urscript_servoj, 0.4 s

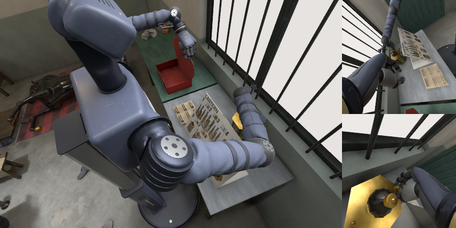R joints 57 16 -79 72 30 -104 126, 577 -149 953, 0 0 -100, 30 -95 0, 14, tips 15 32 124, 24 61 125, 6 61 125, -10 41 57, -22 41 51. L joints 83 71 -81 97 125 -75 -68, 471 297 1187, 0 -7 -100, -1 100 -7, 7, tips 16 -31 125, 16 -62 126, 7 -44 74, -10 -40 66, -21 -39 59. Torso joints 874. Base. Camera 52 -373 1733, 21 57 -79, 85 -51 -14
servoj([0.9974, 0.2790, -1.3770, 1.2636, 0.5274, -1.8235, 2.2011]) # right
rq_move(218) # right
set_thumb([0.015, 0.032, 0.124]) # right
set_index([0.024, 0.061, 0.125]) # right
set_middle([0.006, 0.061, 0.125]) # right
set_ring([-0.010, 0.041, 0.057]) # right
set_little([-0.022, 0.041, 0.051]) # right
servoj([1.4524, 1.2357, -1.4201, 1.6891, 2.1890, -1.3109, -1.1908]) # left
rq_move(237) # left
set_thumb([0.016, -0.031, 0.125]) # left
set_index([0.016, -0.062, 0.126]) # left
set_middle([0.007, -0.044, 0.074]) # left
set_ring([-0.010, -0.040, 0.066]) # left
set_little([-0.021, -0.039, 0.059]) # left
set_torso([0.874])
set_base([0.000, 0.000, 0.0000])

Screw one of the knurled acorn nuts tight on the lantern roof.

servoj([1.0106, 0.3624, -1.4391, 1.3939, 0.4978, -1.7157, 2.0561]) # right
rq_move(193) # right
set_thumb([0.015, 0.027, 0.125]) # right
set_index([0.024, 0.066, 0.125]) # right
set_middle([0.006, 0.067, 0.125]) # right
set_ring([-0.010, 0.041, 0.058]) # right
set_little([-0.022, 0.040, 0.052]) # right
servoj([1.4534, 1.2360, -1.4196, 1.6923, 2.1883, -1.3104, -1.1874]) # left
rq_move(238) # left
set_thumb([0.016, -0.030, 0.125]) # left
set_index([0.017, -0.063, 0.126]) # left
set_base([0.000, 0.000, 0.0005])
